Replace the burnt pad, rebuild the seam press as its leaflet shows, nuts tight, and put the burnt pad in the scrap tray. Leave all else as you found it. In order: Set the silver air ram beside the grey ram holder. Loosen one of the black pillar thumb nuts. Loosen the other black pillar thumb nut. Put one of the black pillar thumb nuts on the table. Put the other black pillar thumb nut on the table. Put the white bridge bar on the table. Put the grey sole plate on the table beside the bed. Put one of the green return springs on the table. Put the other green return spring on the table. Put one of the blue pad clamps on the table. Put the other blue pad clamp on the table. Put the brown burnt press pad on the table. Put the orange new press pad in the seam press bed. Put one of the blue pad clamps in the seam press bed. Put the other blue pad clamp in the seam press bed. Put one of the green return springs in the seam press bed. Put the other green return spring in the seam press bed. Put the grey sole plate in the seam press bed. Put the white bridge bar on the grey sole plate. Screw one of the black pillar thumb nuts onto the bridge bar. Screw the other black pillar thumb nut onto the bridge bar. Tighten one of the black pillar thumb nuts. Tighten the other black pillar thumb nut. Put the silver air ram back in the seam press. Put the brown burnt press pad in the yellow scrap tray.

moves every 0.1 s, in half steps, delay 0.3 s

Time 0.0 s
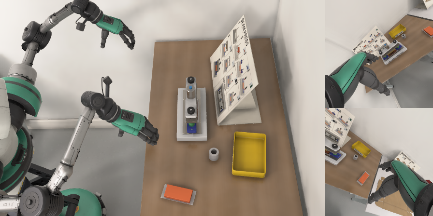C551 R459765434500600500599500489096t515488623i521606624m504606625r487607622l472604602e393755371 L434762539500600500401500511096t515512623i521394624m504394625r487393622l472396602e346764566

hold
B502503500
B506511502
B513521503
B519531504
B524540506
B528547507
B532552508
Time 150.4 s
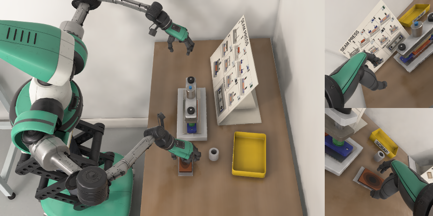C551 R495847460500600500600500495067t515506624i524588625m506588625r490540566l478539560e423773393 L494806574500600500403500524060t515491625i523416626m506416625r490460566l479461560e396759621

R502510500 L500500500
R502520500
R502524500
R500522502
R500512500502500500500
hold
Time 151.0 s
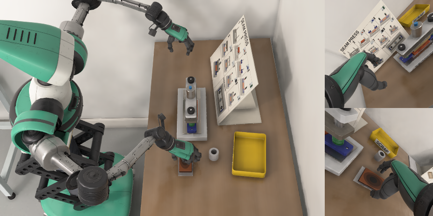C551 R495849460500600500600500495067t515506624i524588625m506588625r490540566l478539560e424774393 L494806574500600500403500524060t515491625i523416626m506416625r490460566l479461560e396759621

hold
hold
R498500500t500507500i500494500m500494500
R498502500t500512500i500488500m500489500
Rt500512500i500487500m500488500
Rt500511500i500489500m500489500
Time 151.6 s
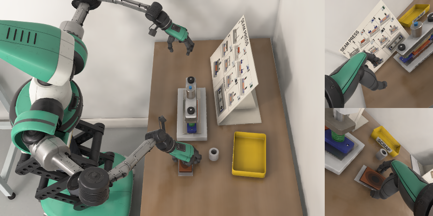C551 R495852460500600501600500495067t515506624i524588625m506588625r490540566l478539560e424775394 L494806574500600500403500524060t515491625i523416626m506416625r490460566l479461560e396759621

Rt500503500i499499500m500499500
Rt501511498i499497499m500497498r500500498l501500498
Rt501520496i499493498m500493497r500500497
R498498500i499492499l501500497
R500492500t501520497i499489499m499489498r500500497
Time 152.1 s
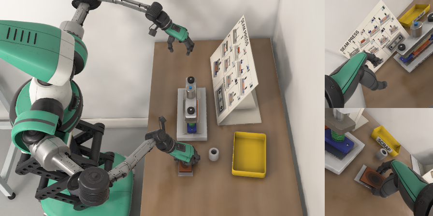C551 R495852460500600501600500495049t515514625i524578626m506578626r490540566l478539560e424775394 L494806574500600500403500524060t515491625i523416626m506416625r490460566l479461560e396759621

R504482500i499488499r500500497l501500497
R514468501
R526456502500502500500r500500497l500500498
R550448505500504500500t501521496i499490499l500500498
R572448507500506500500
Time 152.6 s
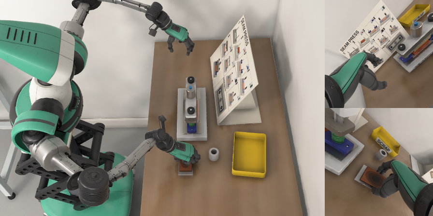C551 R495850460500600501600500495047t515516624i523577625m506578625r490540561l479539555e424775393 L494806574500600500403500524060t515491625i523416626m506416625r490460566l479461560e396759621

R586460508500506500500r500501498l500501498
R589472510498506500500
R591484511500508498500
R595490511500508498500i500490498r500501499l500501499
R593496511500508498500
